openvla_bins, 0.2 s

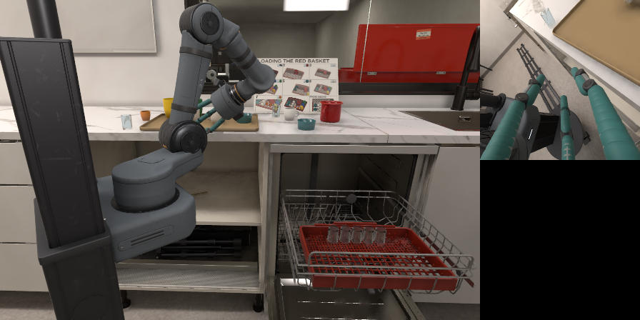R -173 -109 986, -79 45 41, 21 -42 88, 65. Base. Camera 958, 0 -94 -33

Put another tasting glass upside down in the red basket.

89 106 136 187 84 122 141 128 128 128
